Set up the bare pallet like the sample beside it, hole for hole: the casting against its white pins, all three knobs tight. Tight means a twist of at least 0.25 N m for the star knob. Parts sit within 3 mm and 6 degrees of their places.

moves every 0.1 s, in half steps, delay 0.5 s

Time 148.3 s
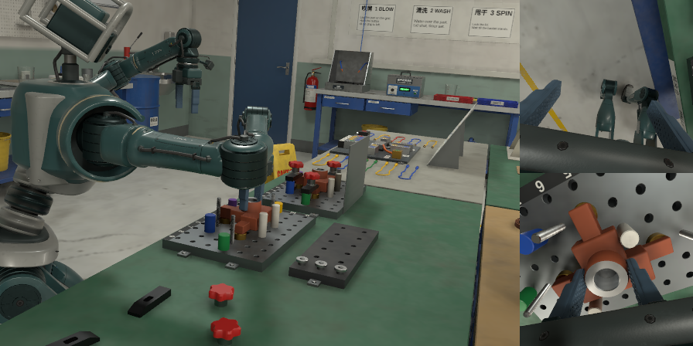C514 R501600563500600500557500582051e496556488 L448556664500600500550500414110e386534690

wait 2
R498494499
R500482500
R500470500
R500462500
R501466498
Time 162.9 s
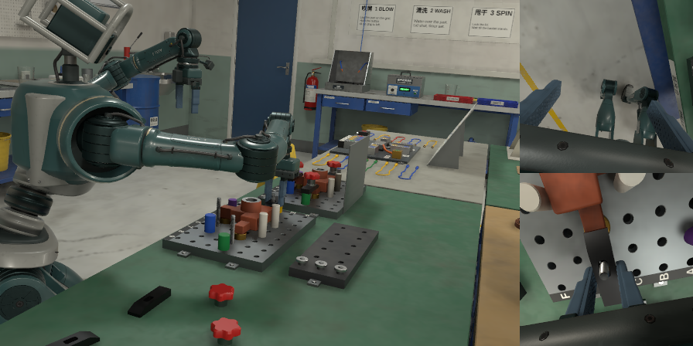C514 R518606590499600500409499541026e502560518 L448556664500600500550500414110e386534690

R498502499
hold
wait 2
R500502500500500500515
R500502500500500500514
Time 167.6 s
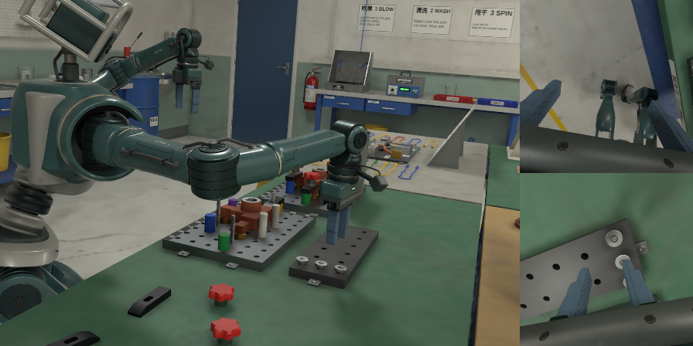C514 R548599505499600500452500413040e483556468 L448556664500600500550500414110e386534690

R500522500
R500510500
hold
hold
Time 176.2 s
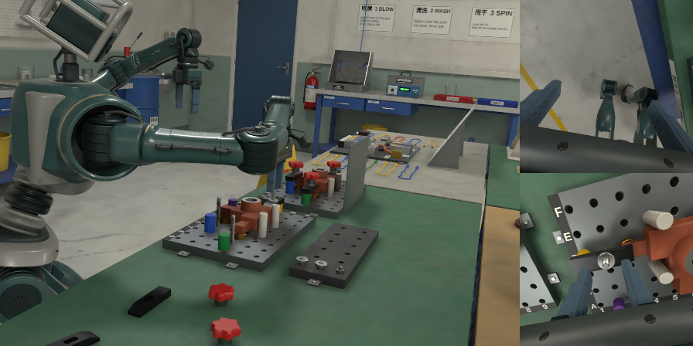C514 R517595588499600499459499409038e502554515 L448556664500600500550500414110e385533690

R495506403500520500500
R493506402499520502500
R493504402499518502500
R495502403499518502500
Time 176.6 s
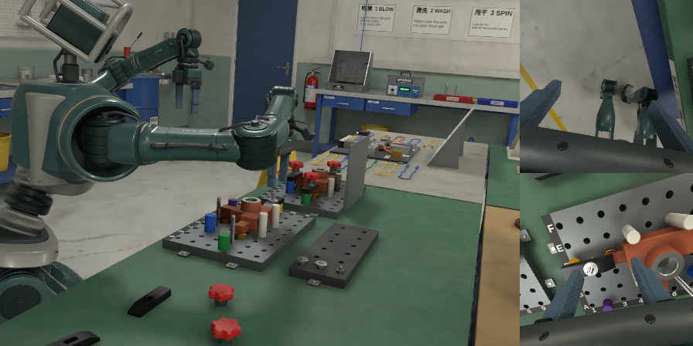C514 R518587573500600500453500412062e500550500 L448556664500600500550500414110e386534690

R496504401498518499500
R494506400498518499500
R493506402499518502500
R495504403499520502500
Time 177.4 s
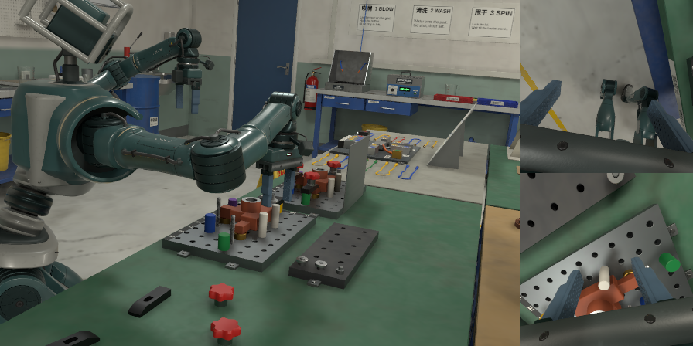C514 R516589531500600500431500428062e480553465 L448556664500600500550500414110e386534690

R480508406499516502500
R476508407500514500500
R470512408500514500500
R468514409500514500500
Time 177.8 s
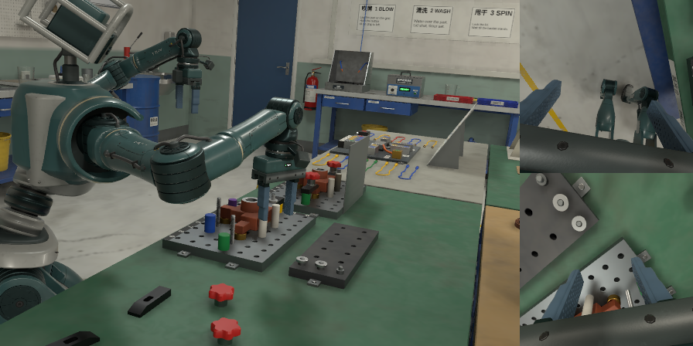C514 R514590509499600501421500439062e465554452 L448556664500600500550500414110e386534690

R469514410498514499500
R470512408498514499500e430506485
R467512407499514502500
R466514404499514502500
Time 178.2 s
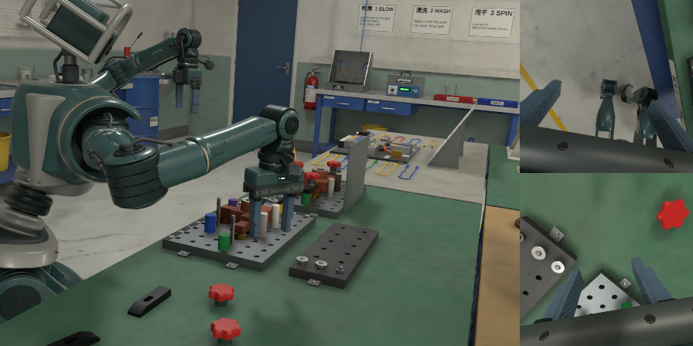C514 R509592489499600500414500448062e448554445 L448556664500600500550500414110e386534690

R468512405500514500500
R471512407500514500500
R476514416498512499500
R481520429498510499500
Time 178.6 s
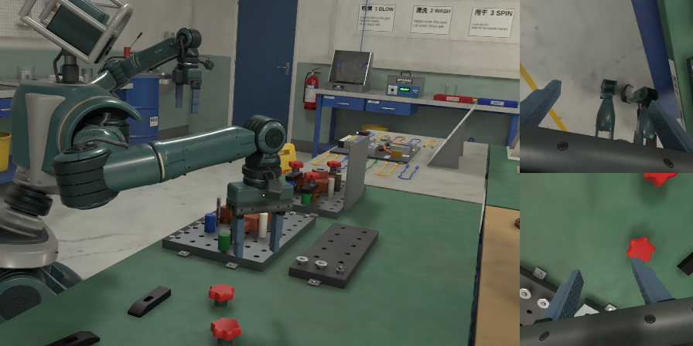C514 R502595469500600500409500458062e432555441 L448556664500600500550500414110e386534690

R486532451500508500500
R490544471
R495550487
R499550497e496510498
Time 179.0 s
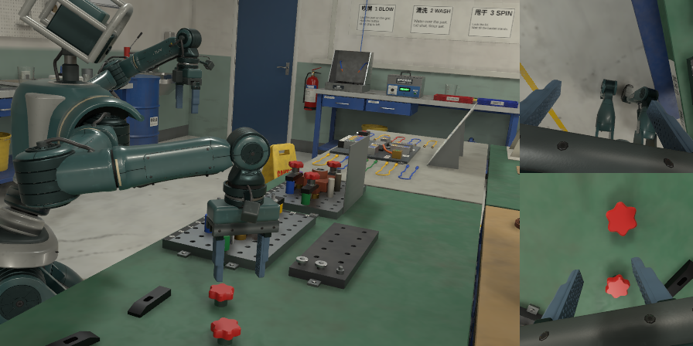C514 R496598449499600501406500467062e421554441 L448556664500600500550500414110e386534690

R500540500e500512500 Le500500500
R499528502
R499514502
R500506500
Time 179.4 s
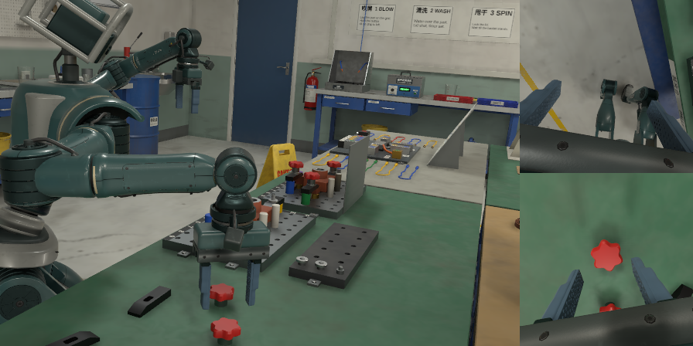C514 R493606439499600501404500472062e418555441 L448556664500600500550500414110e386534690

hold
hold
hold
R502502501500500500494
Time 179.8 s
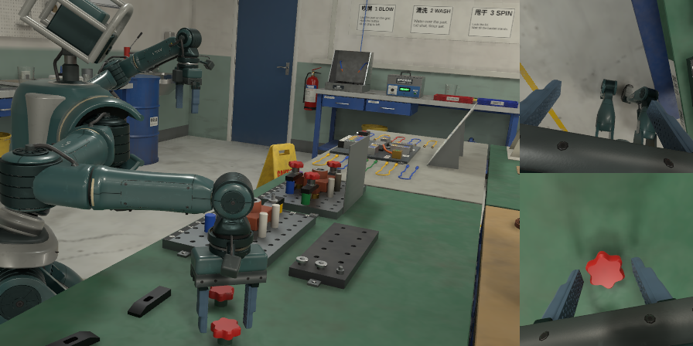C514 R492613439499600501404499471062e417556441 L448556664500600500550500414110e386534690

R502504501500500500490
R504506502
R502506501
hold
R500500500
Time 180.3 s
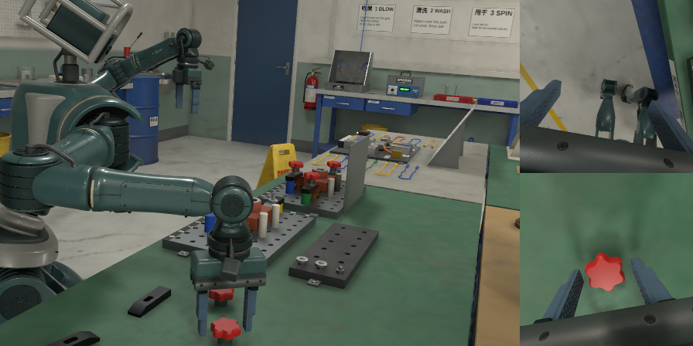C514 R492614439499600500404500471062e418556441 L448556664500600500550500414110e386534690

R500500500500500500460
R500500500500500500460
R500500500500500500490
R500500500500500500490
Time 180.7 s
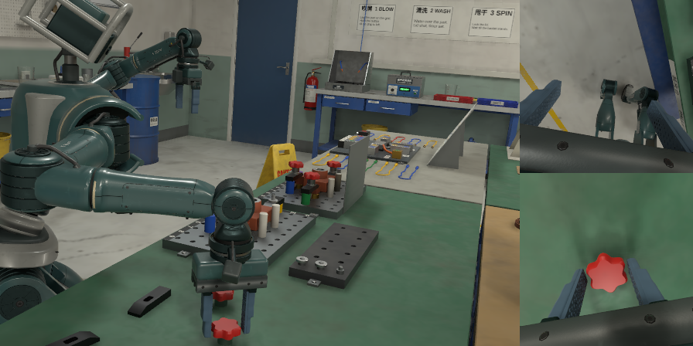C514 R493615440499600500404500471052e418556441 L448556664500600500550500414110e386534690

R500500500500500500490
hold
hold
hold
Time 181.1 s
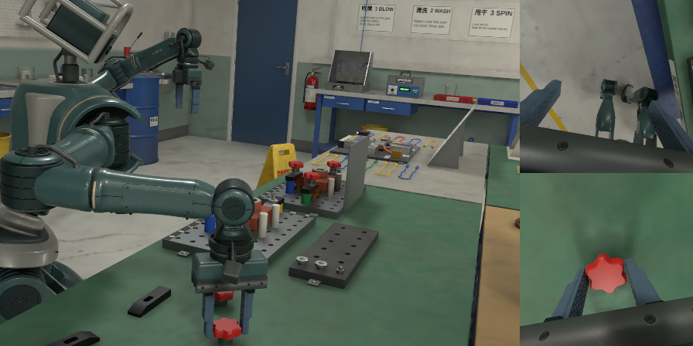C514 R493615440499600500404500471047e418556441 L448556664500600500550500414110e386534690

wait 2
R500490500
R499476502
R500458504
R503448508500498500500e503496499
R510448527500490500500e512498499
R516454545500478500500e519498498
R519466562500470500500
R524478571500464500500
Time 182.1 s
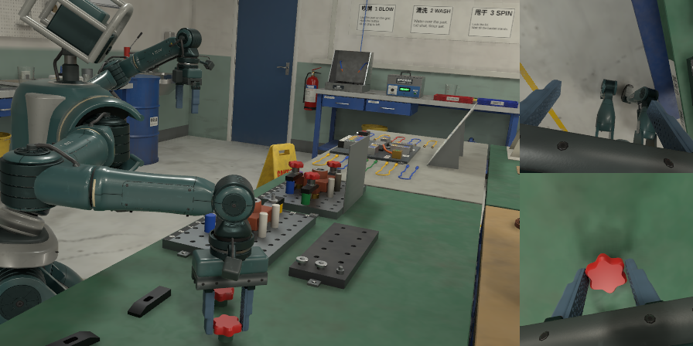C514 R493611440499600500404500471047e418555441 L448556664500600500550500414110e386534690

R526482576500462500500
R526482576500464500500
R526482576500464500500e551502504
R525482578500464500500e556506504
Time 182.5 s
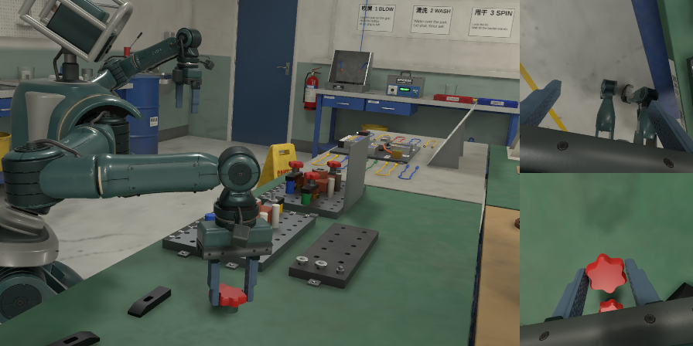C514 R495601447500600500408500461047e422555441 L448556664500600500550500414110e385533690

R523482577502464501500
R525482578502464501500
R525484578500464500500
R525482578500464500500
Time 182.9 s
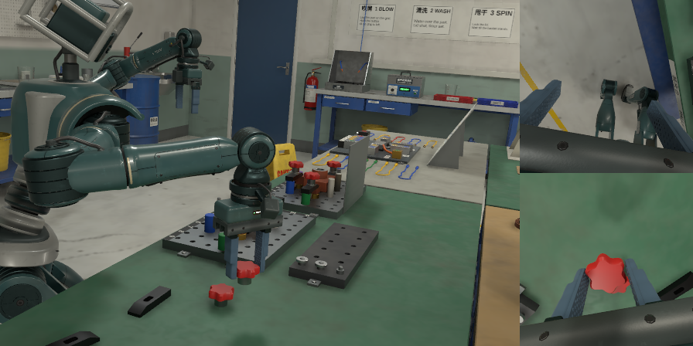C514 R501597463500600500422500437047e431554441 L448556664500600500550500414110e386534690

R522482579500464500500
R522484579500464500500
R524486580500464500500
R523488577500464500500
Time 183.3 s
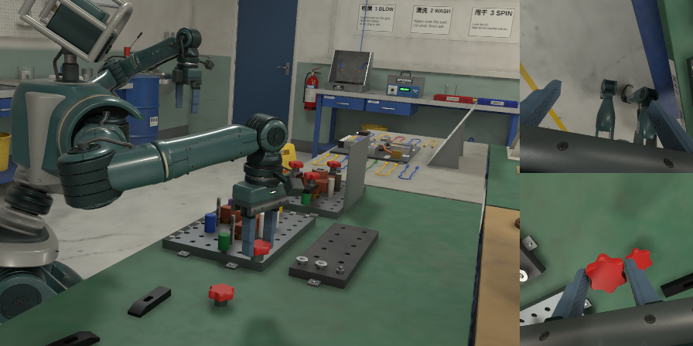C514 R506593480500600500442500419047e445554444 L448556664500600500550500414110e386533690

R522488575500464500500
R521490572503464499500
R519494571503464499500
R517496572500462500500
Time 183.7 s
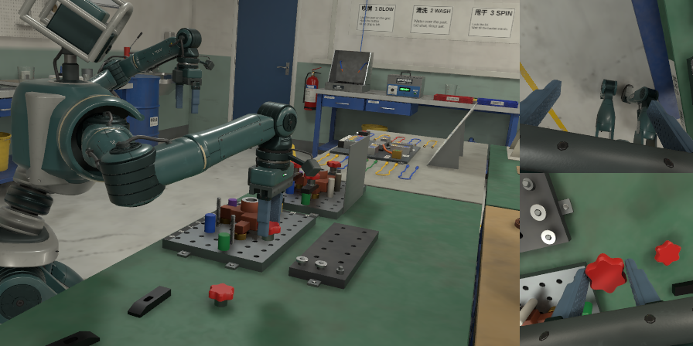C514 R512589497500600499466499406047e460553449 L448556664500600500550500414110e386533690

R519498573500462500500
R520500576500464500500
R520502576500464500500
R520502574501464498500
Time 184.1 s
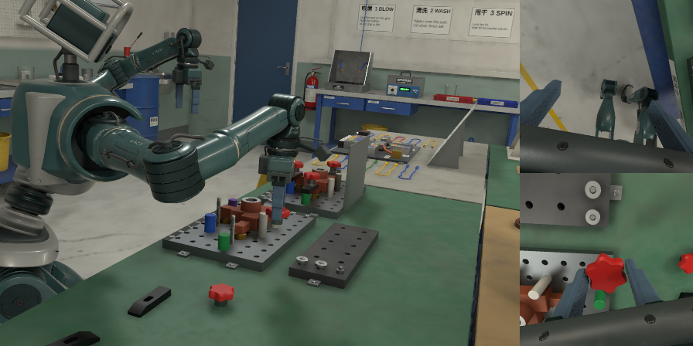C514 R516587513500600500493500400047e473553458 L448556664500600500550500414110e386533690

R519500573501464498500e540494556
R516500574500464500500e538492560 Le503506499
R516500574500464500500
R514500573500464500500
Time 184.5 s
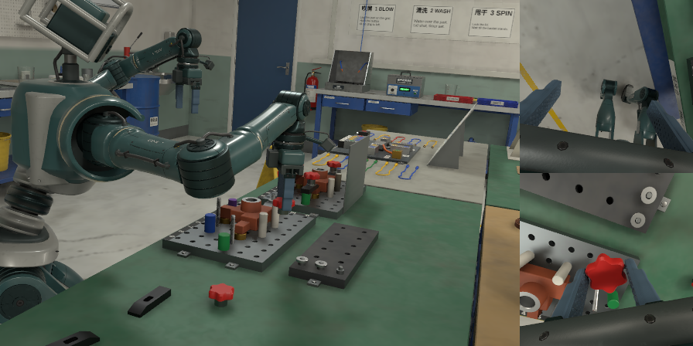C514 R520587530499600499521500402047e485554470 L448556664500600500550500414110e386533690

R511498570501464498500
R507500570501464498500
R502498570500466500500
R496498573500468500500
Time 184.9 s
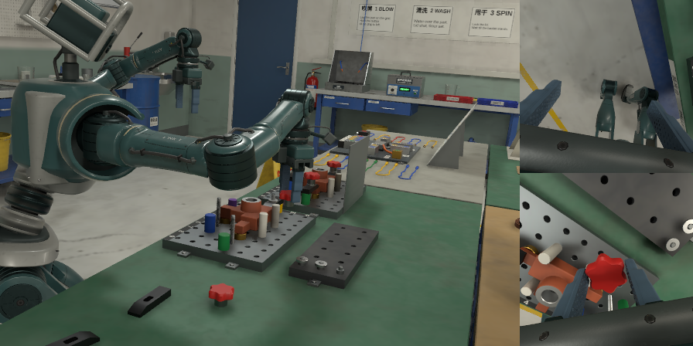C514 R524587546500600499546499411047e493553483 L448556664500600500550500414110e386534690

R484498581500472500500
R473498585500474500500
R469498578501478498500e508478559
R469498565503480499500e504474544
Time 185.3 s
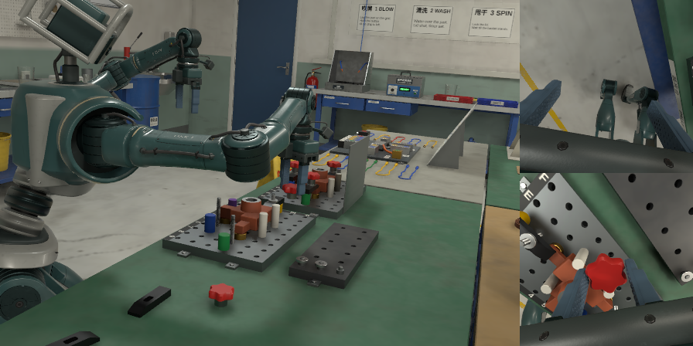C514 R527587561500600499568499427047e499552496 L448556664500600500550500414110e386534690

R473500547502484501500
R480508533500488500500
R489518519500494500500
R496524509
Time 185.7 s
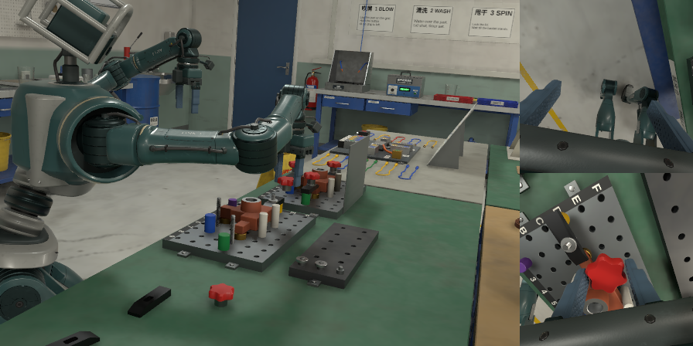C514 R523587579500600499582499443047e502550511 L448556664500600500550500414110e386534690

R499524502
R500520500
R500514500
hold
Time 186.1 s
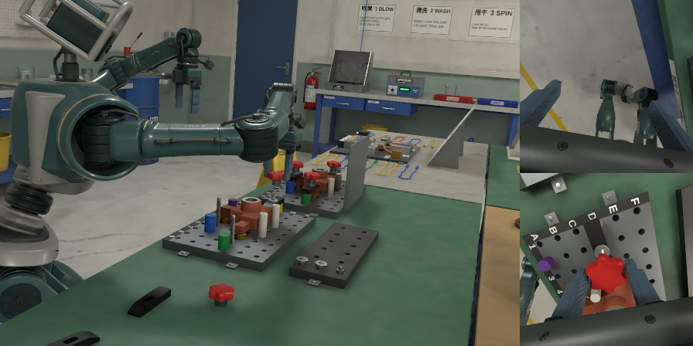C514 R518588588500600499588499452047e502549516 L448556664500600500550500414110e386533690

hold
hold
R499502497
hold
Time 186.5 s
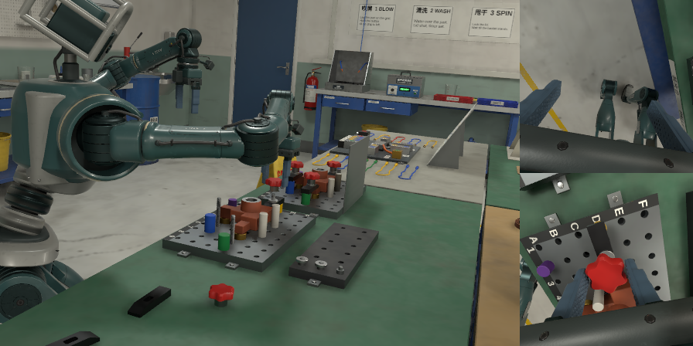C514 R517593589500600499588500452047e502551516 L448556664500600500550500414110e386533690

R498504499
R498506499
R500508500
R501506498
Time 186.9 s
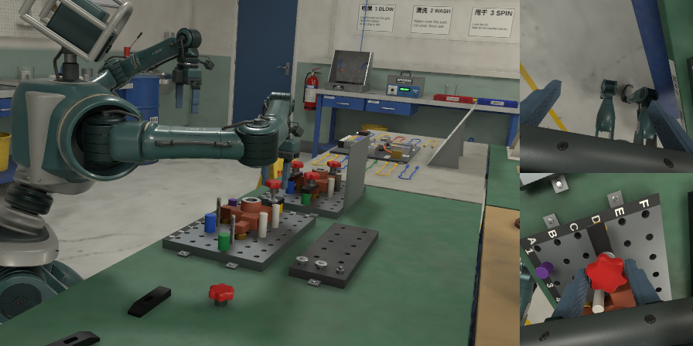C514 R517593589500600499588499452047e502551516 L448556664500600500550500414110e386533690

R500504500
R500504500
hold
hold
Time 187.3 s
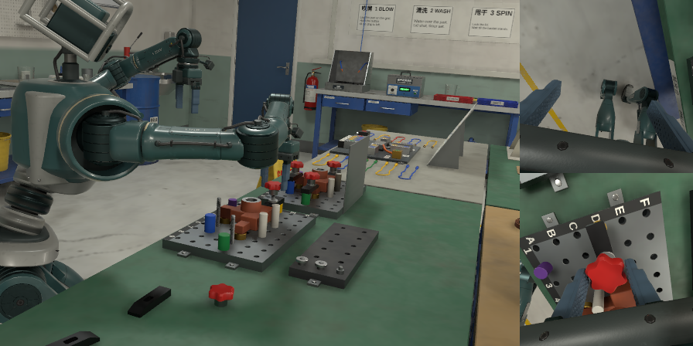C514 R517595588500600499588500452047e502552516 L448556664500600500550500414110e386533690

hold
R500502500
R500504500
R500504500
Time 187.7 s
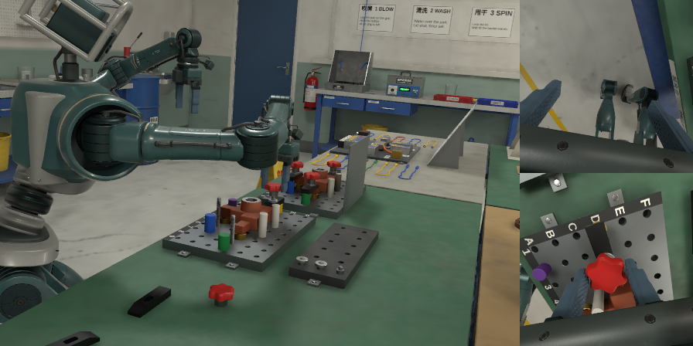C514 R517595588500600500588500452047e502552515 L448556664500600500550500414110e386533690

R498504499
R498504499
hold
R499502497
hold
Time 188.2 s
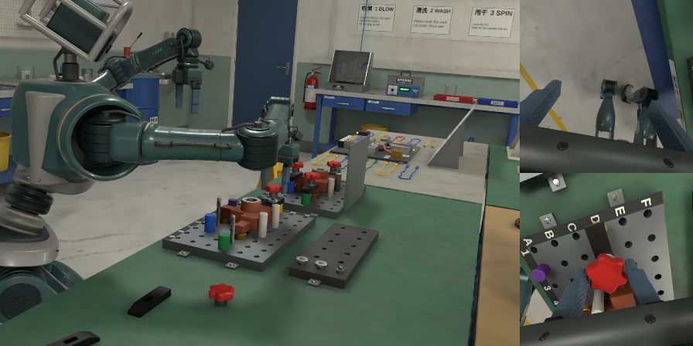C514 R517596588500600499588500452047e502553515 L448556664500600500550500414110e386533690

hold
R499502497500524500500
R499502497500550500500
R499502497500576500500
R499502497500596500500
R499502497500604500500
R499502497500606500500
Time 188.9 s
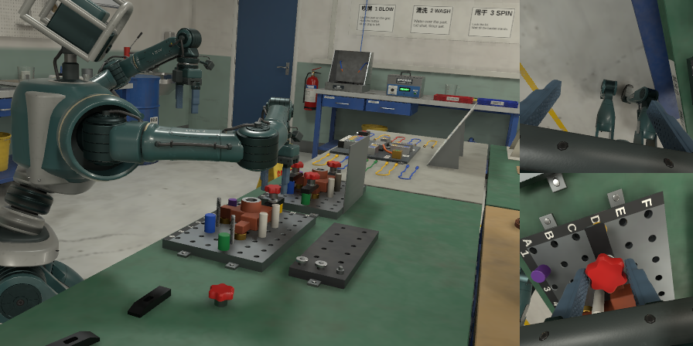C514 R517597589500600500587499451047e502553515 L448556664500600500550500414110e386533690

R499502497500608500500e499496497
R499502497500608500500e500494496
R499502497500608500500
R499502497500606500500
